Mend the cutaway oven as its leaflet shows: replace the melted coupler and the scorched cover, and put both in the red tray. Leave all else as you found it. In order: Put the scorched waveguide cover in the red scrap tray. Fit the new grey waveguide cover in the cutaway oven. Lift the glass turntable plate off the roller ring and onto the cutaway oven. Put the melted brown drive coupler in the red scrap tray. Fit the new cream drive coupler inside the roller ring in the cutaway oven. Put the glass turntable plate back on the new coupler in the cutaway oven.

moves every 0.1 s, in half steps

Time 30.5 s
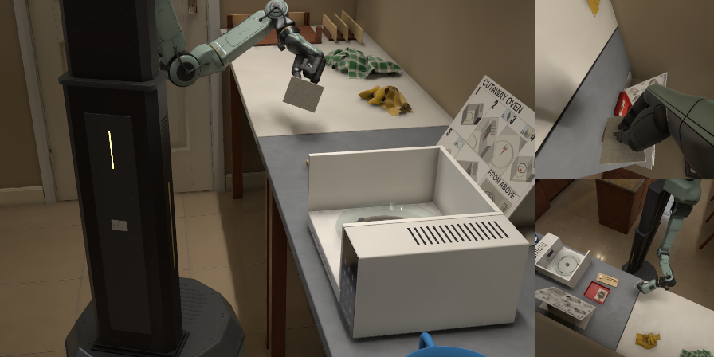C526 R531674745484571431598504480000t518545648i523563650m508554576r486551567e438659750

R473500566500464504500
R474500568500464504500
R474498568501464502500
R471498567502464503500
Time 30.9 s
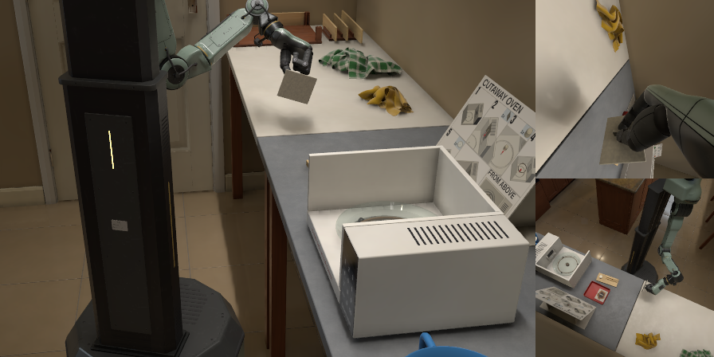C526 R525673760502570429599506509000t518545648i523563650m508554576r486551567e429660749

R471496563500466504500
R482498539501480502500
hold
hold
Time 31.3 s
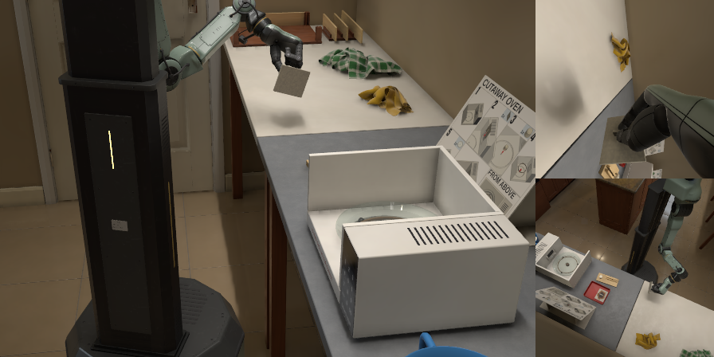C526 R522673769513570430597507525000t518545648i523563650m508554576r486551567e425661748

hold
Rt509526490i505474488
B496500496
B490500490
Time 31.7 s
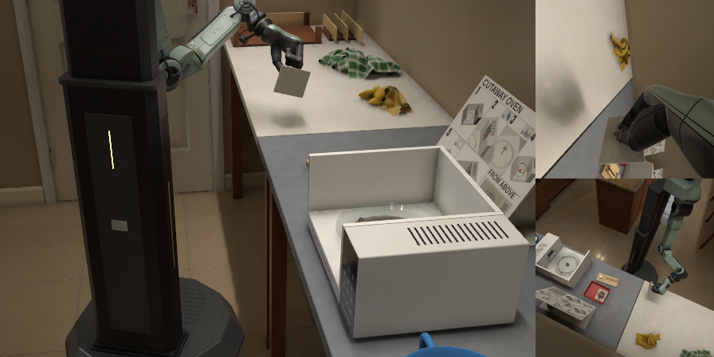C526 R522673768512571430597507524000t519545648i522563650m508554576r486551567e426661747

B483500483
B476501476
B469501470
R500500496 B464501465
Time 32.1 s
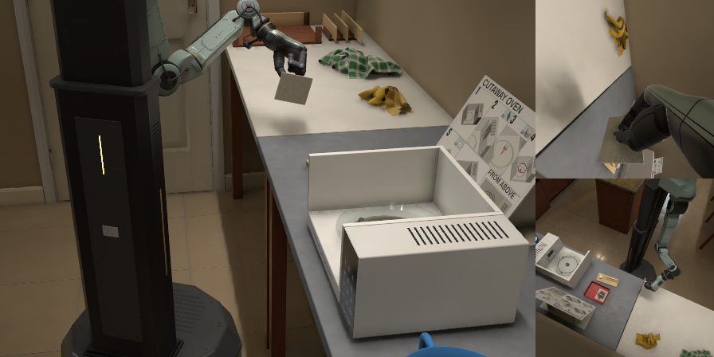C526 R523673750507571430598507517000t519545648i522563650m508554576r486551567e425661736

B458502459
B453502453
B448502451
R498498497 B444503447
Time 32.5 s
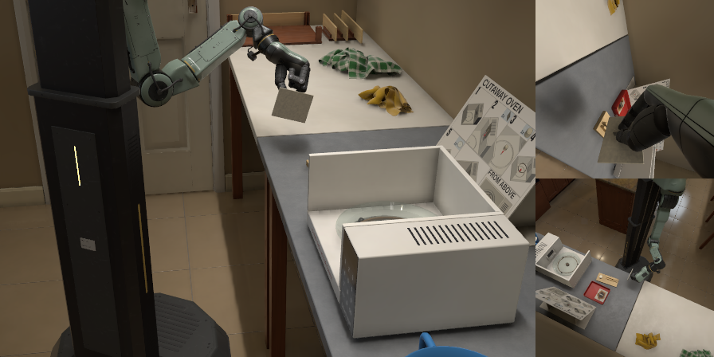C526 R520673714497571429600507503000t519545648i522563650m508554576r486551567e422661714

B441503443
B439503442
B438503440
B437504439
